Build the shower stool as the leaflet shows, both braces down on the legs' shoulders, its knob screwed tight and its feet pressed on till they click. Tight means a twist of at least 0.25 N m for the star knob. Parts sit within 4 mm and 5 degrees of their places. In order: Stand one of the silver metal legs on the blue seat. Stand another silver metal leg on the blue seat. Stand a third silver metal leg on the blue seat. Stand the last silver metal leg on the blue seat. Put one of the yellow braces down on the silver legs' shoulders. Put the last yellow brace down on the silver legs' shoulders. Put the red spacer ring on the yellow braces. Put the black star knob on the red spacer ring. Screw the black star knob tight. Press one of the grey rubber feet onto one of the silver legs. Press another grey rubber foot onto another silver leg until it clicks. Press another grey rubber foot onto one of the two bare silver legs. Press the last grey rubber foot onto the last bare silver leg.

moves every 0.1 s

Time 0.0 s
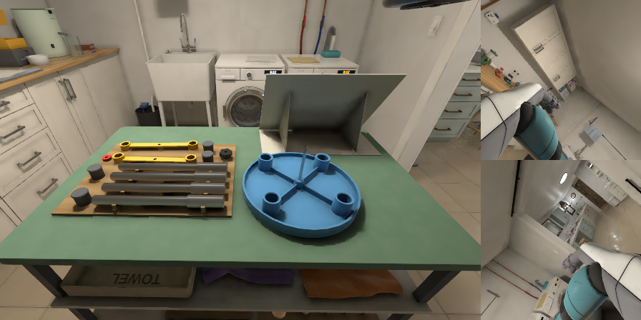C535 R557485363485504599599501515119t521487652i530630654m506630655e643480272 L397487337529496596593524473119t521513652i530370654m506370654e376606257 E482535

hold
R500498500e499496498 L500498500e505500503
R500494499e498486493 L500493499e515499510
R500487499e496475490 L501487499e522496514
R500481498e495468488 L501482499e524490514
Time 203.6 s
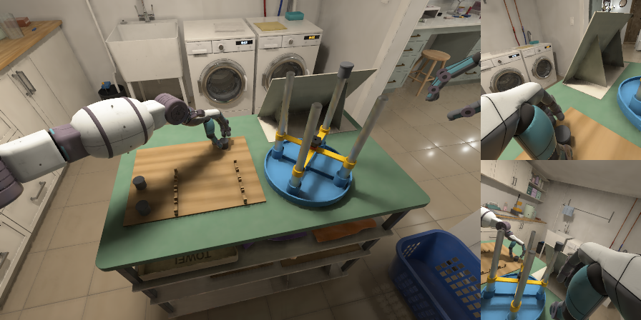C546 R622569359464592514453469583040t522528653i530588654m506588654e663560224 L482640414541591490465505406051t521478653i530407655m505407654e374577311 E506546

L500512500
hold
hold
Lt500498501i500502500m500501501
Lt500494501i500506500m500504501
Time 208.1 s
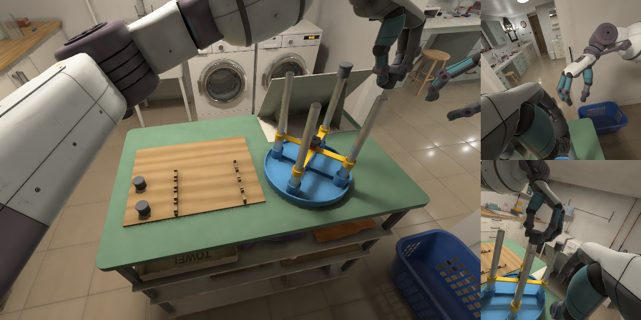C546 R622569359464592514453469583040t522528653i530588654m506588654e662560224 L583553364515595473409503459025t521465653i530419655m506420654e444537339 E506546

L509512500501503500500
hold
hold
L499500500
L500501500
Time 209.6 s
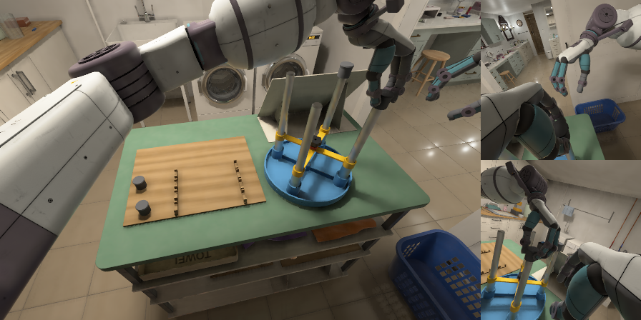C546 R622568359464592514453469583040t522528653i530588654m506588654e663560224 L584565363515595472408503461025t521465653i530419655m506420654e445545339 E506546

L500508500
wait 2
L500507501t501487497i500509498m500504499
L500506501t499500500i500501500m500501500
L500505500t500501500i500499500m500499500
L500504500
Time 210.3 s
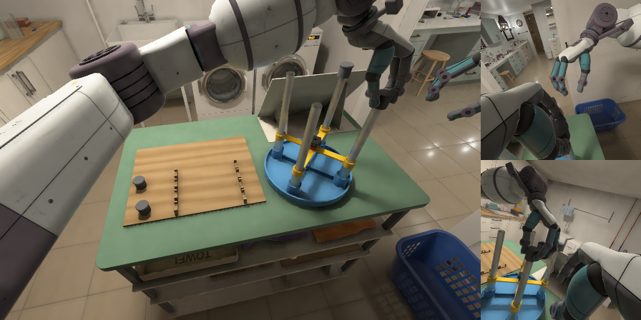C546 R622569359464592514453469583040t522528653i530588654m506588654e663560224 L584566363515595472408502461028t522467653i530417655m506419654e445545339 E506546

L500501500t500500499i499500500m500499500
L500496500t500501500i500499500m500499500
L499483500t500504500i500495500m500495500
L496469499500499500500t500509500i500491499m500490500e499479501
L479463496500497500500t500510500i500489499m500489500
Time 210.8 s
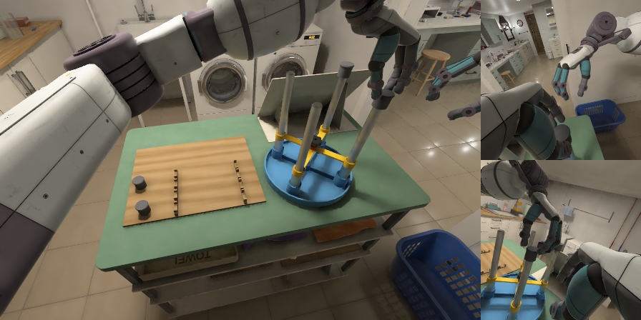C546 R622568359464592514453469583040t522528653i530588654m506588654e663560224 L583560363515595472408502460038t522471653i530412655m506413654e445541339 E506546

L460467493500494500500t500506500i500493500m500493500
L442475491499492499500i500498500
L433482490499491498500i500501500e432496492
L430490489499490498500e428499487
L431495489498490499500e430501483
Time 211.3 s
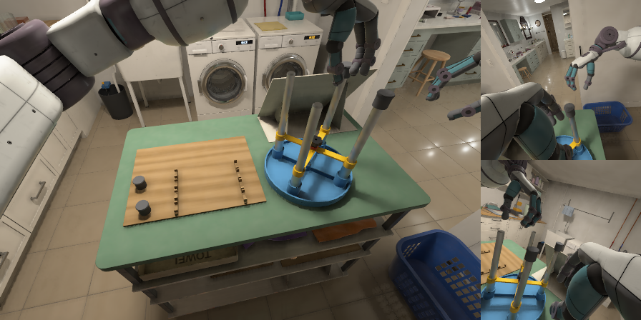C546 R622568359464592514453469583040t522528653i530588654m506588654e663560224 L553548358521594475416505446051t522477653i530406654m506406654e417537336 E506546

L432503488498491499500e431507478
L432512489498491500500e432511474
L433520489499491500500e435514470
L435528490498492499500e437518466
L439534490498492499500e440519462
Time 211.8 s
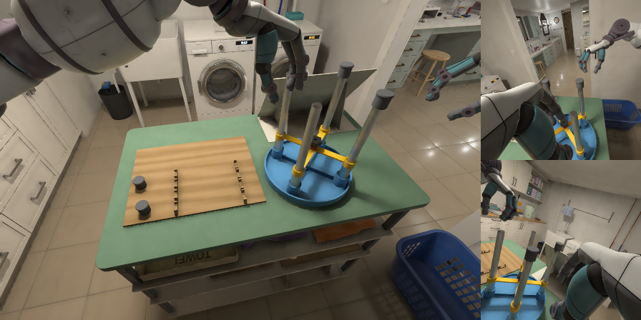C546 R622568359464592514453469583040t522528653i530588654m506588654e663560224 L519556354528593477426506433051t522477653i530406654m506406654e381543323 E506546

L442539490498492499500e443519458
L444541490499492500500e446518455
L444543491499493500500e449516452
L444542491499493500500e452513449
L444542491498493499500e455509446
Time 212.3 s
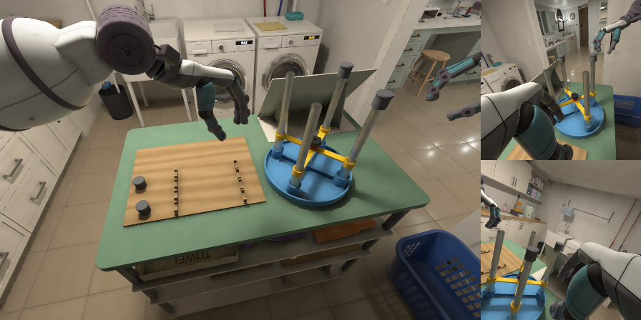C546 R622569359464592514453469583040t522528653i530588654m506588654e663560224 L493575350532593480435506424051t522477653i530406654m506406654e353552299 E506546

L444542490499492499500e459506444
L444542490499492500500e462501443
L445541490499492500500e466496443
L445541491499492499500
L445542490499493499500
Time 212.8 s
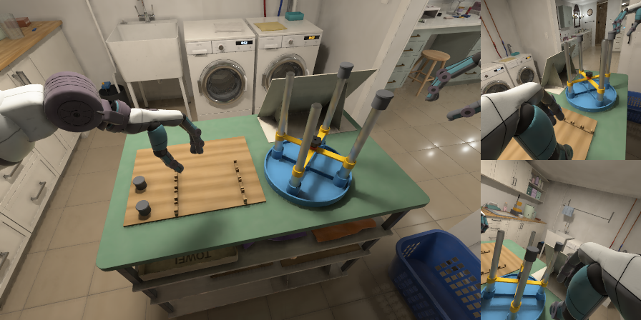C546 R622569359464592514453469583040t522528653i530588654m506588654e663560224 L462599346537592484448506415051t522477653i530406654m506406654e334552270 E506546

L445542490499493499500
L444542491499492500500
L445542491499492500500
L446540491499492499500
L449538491499493499500
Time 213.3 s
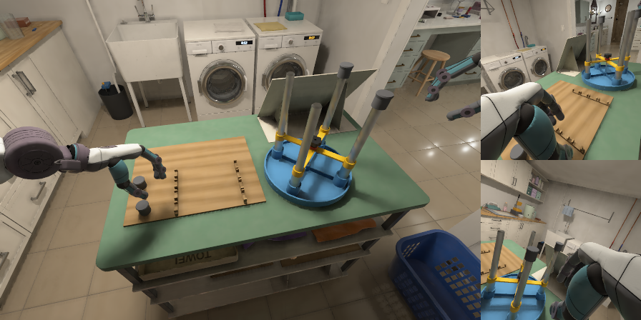C546 R622569359464592514453469583040t522528653i530588654m506588654e663560224 L434620342540591488460505408051t522477653i530406654m506406654e325544246 E506546

L457531493500494500500
L469524494500495500500
L483513497
L494505499
hold
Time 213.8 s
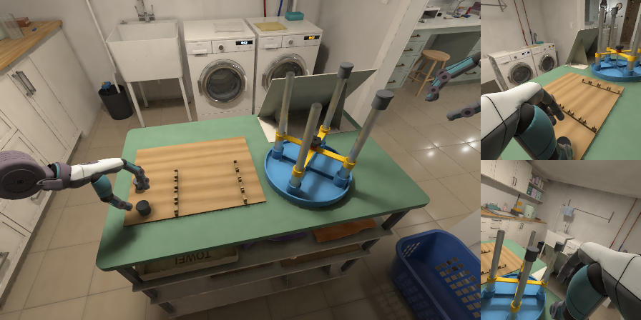C546 R622569359464592514453469583040t522528653i530588654m506588654e663560224 L422628340541591490465505406051t522477653i530406654m506406654e323540238 E506546

hold
L500511500
L500523500
L500530500
L500528501
